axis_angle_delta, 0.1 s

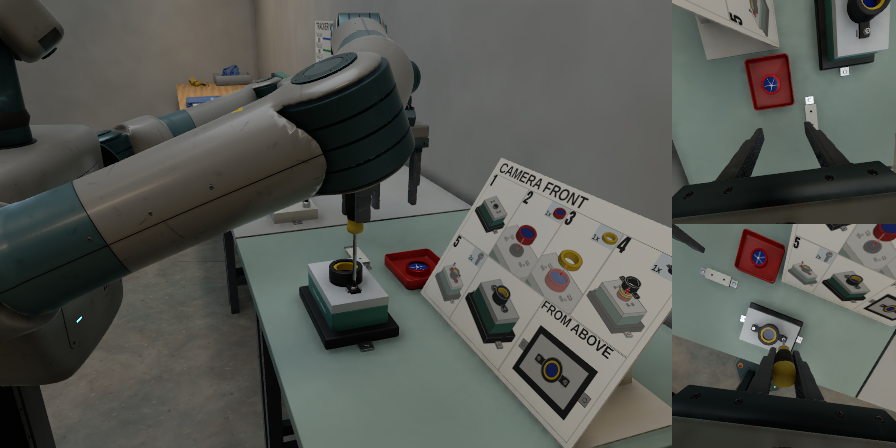R 510 113 222, -1 0 -100, 46 -89 0, 29. L 616 397 137, 0 0 -100, -97 -26 0, 75. Base. Camera 449 -659 511, 3 93 -37, 100 -4 -1

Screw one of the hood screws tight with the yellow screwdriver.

right position: -0.1 -0.1 -0.3; rotation: 0.00 -0.01 -1.00 36.5; gripper: 2.0
left position: 0.0 0.0 0.0; rotation: 0.50 0.78 -0.37 0.1
base: 0.0 0.0 0.0
